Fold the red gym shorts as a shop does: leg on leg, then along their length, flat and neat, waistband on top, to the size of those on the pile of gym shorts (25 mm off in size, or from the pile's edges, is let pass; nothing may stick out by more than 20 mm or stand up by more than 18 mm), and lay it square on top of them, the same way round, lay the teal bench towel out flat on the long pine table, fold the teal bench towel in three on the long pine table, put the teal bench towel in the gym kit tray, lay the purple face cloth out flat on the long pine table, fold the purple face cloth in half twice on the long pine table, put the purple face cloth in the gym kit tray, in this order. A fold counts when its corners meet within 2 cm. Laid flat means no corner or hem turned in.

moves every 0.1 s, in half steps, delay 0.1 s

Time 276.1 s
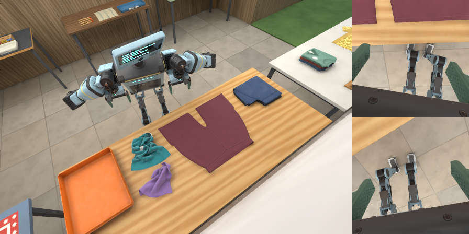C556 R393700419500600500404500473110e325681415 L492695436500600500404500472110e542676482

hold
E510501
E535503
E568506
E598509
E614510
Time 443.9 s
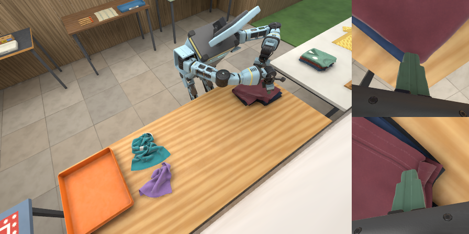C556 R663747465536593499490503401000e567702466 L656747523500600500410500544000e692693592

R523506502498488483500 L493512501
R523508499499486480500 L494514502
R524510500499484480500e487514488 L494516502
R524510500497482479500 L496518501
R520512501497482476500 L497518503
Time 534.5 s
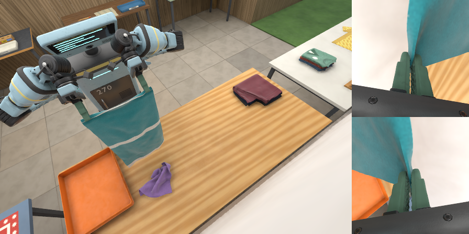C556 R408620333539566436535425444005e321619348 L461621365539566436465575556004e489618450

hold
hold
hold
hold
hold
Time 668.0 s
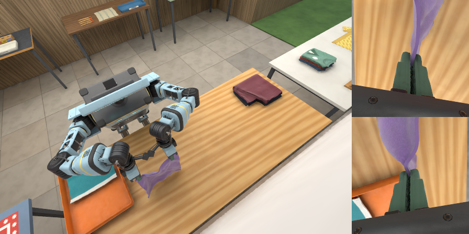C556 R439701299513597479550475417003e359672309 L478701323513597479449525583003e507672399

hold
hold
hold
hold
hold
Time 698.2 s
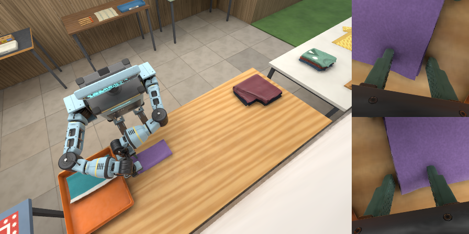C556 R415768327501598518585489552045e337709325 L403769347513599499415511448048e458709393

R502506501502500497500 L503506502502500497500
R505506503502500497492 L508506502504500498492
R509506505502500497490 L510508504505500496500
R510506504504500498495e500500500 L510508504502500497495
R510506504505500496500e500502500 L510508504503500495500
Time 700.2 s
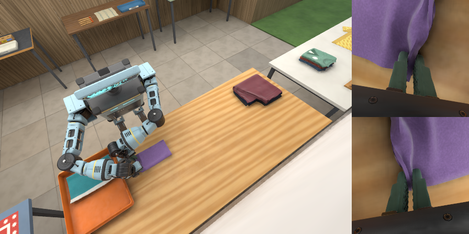C556 R419768329515595527582473550008e334712325 L407768349528596507418528450010e453708392

hold
hold
R503494499499500502500 L505494503501500503500
R506482501498500503500 L507480504500500504500
R511472505497500505500 L509472505496498507500
R513466506495500509500 L509466505495500509500
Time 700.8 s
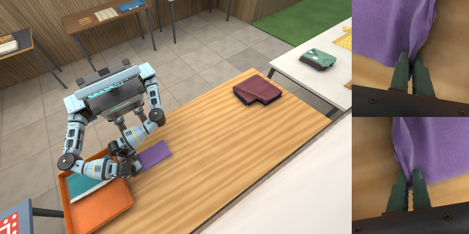C556 R420765330513596526583475551008e336710325 L408765350525597506417525449007e456706392

R516464508495500509500 L514464508495500509500e537478509
R518464509494500510500e531470503 L519464512495500509500
R519464512494500510500e535468505 L521464515496500510500
R522462514492500509500e541468506 L523466516495500511500
R526470516495500509500 L523470516495500509500
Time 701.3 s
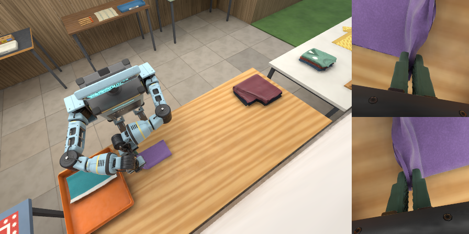C556 R425755333505598520584485552008e345703326 L413755353517599501415515449007e468701396

R526474516495500509500 L523474516495500509500
R522476514495500509500 L521478515498500508500
R519482512496500507500 L519484512499500506500
R512490507 L510490506498500503500
R503496502497500501500
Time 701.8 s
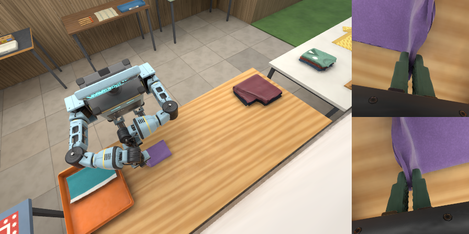C556 R430750336499598517585492552007e353699328 L418750356511599497415508448007e476700400

hold
hold
hold
B500504500
B500511500
B500519500
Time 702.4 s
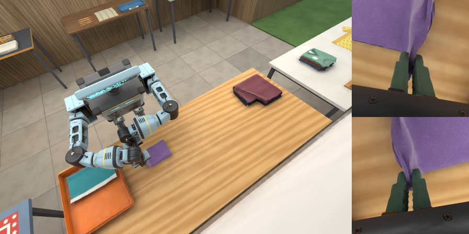C556 R430749337500599517585492552007e355699329 L419750356512599498415509448007e478700401

B500526500
L503500502 B500530500
B500532500
B500531500
B500529500
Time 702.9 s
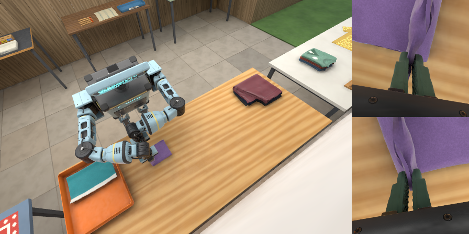C556 R444750345499599517585492552007e368699337 L432750364511599497415508448007e491700409

B500524500
B500518500
B500511500
hold
hold
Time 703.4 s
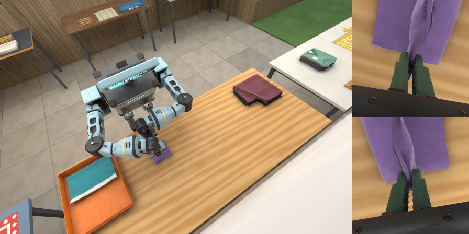C556 R453749350499599516585492552007e376699341 L441750370511599497415508448007e498700414

hold
hold
hold
hold
hold
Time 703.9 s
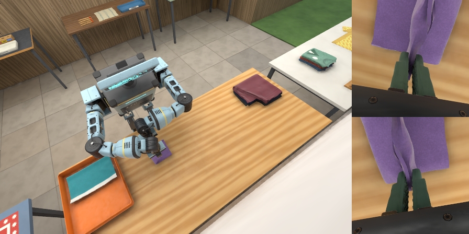C556 R452749350499599517585492552007e375699341 L441750369511599497415508448007e498700414

R506504501497500505500 L506504501497500505500
R513508506493500512500 L513506506493500512500
R519512507490500517500 L518510509490500517500
R519514507488500519500 L519514512488500519500
R519516507487500520500 L517516510487500520500
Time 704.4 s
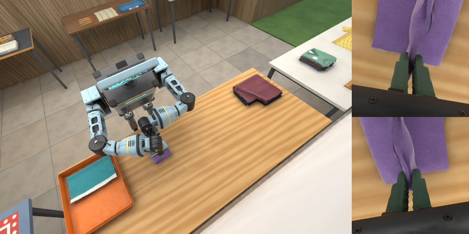C556 R455751351491599512585502552007e384698345 L443751371503600492415498448007e507704419

R519516507486500519500 L518516509488500523500
R519516507485500521500 L520518510488500523500
R516518508486500522500 L519520512487500520500
R515522509487500520500 L514522511488500519500
R514524508487500518500 L510522511488500519500
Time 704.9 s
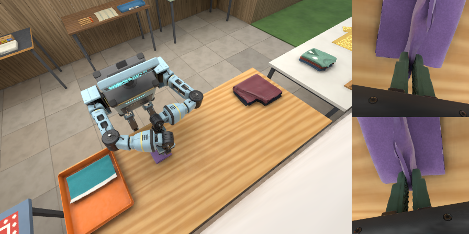C556 R460756353472596501583524551007e400699354 L448756373484597480417476450007e519713432

R510522506488500516500 L509520508491500518500
R509518505492500514500 L509516505493500515500
R504510500495498509500 L505510503495500509500
hold
hold
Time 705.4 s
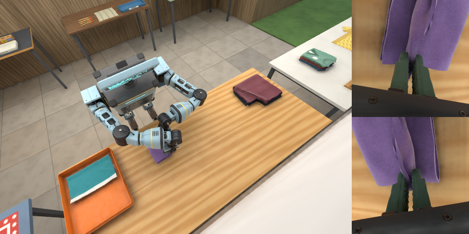C556 R462761355461592494579537549007e407701360 L451760375473593474421463452007e524719439

hold
R506506501499500502504 L503506502501500503500
R509510505499500502514 L509510505500500504507
R507506507498500499506 L509506505500500500500
R504498505500500496504 L508500502502500497511
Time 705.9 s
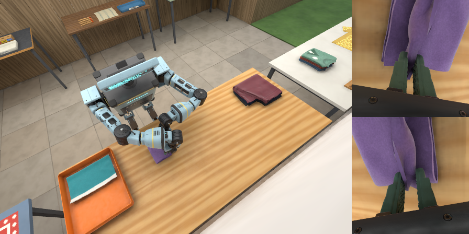C556 R463762355460592493579538549021e408702361 L452762375471592473421461452014e525720441

R505494503503500495500 L506498501504500493500
R509496505504500493511 L508496502505500491511
R511496509505500491500 L511496505505500491500e500480493
R514498508506500490500 L515496507505500491500
R515500509506500490500 L515498509505500491500
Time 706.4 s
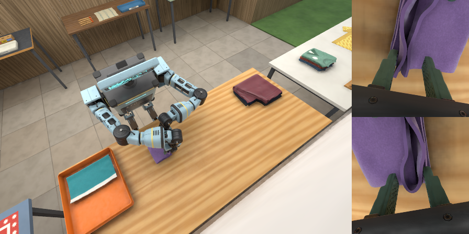C556 R465761357466594496581531550036e407701360 L454761376477595477419469451036e524716439

R519502512505500491500 L517500510505500491500
R522502514505500491500e506496506 L520500513506500490500
R526502516507500493505 L526500516506500490504
R524500517505500491500 L524502515505500491500
R522500518505500491500 L522504514505500491500
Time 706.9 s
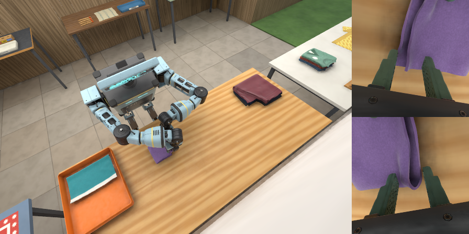C556 R471761360474596501583522551036e409701361 L460761380486597482417478449040e526713440

R522500514505500491500 L521502515505500491497
R521500511504500493505 L523500516504500493500
R514500508503500495505 L515500509
R505498503501500498497 L505500503
R498500499
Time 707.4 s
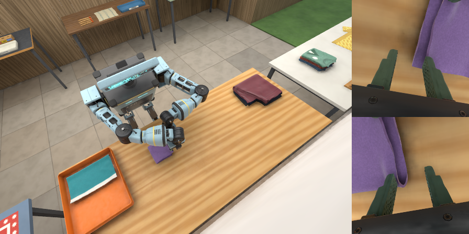C556 R476761364480598505584515552041e410702363 L465761383491598485416484449037e527712442

hold
R500500500
hold
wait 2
R498488499501500498500 L497488501501500498504
R498476496502500497504 L496476500502500497500
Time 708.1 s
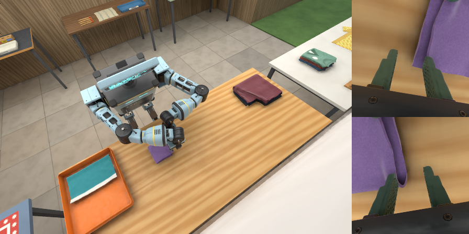C556 R475761363480598505584515552038e409702362 L464761383491598485416484449037e527712442

R496470495503500495500 L494470501503500495500
R498472496 L496470502
R500472493502500497500 L496470502502500497500
R499474494502500497500 L494472501502500497500
R498484496 L496482500
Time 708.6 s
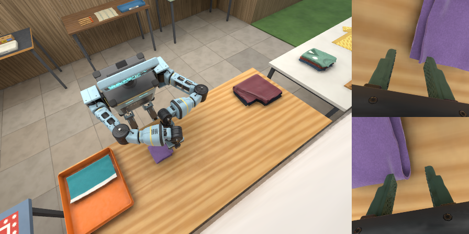C556 R475753362483598507585511552042e407698360 L463753383495599487415489448041e525707438

R498494499501500498503 L498494499501500498503
R500500500500500500500
R500502500500500500495 L502500501500500500496
L500500500
R500500500
